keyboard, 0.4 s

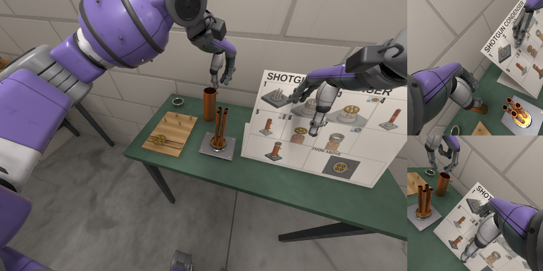R 240 217 255, 0 100 0, 3 0 100, 96, tips 15 -12 123, 21 106 124, 4 106 125, -13 107 122. L 52 209 391, 1 100 4, -71 3 -70, 22, tips 15 -27 124, 24 -64 126, 6 -64 125, -10 -40 66. Head 17 50. Camera 449, 0 76 65, 100 0 0

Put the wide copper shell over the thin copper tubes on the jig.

L> a18 f12 w68 k1 q15 x2
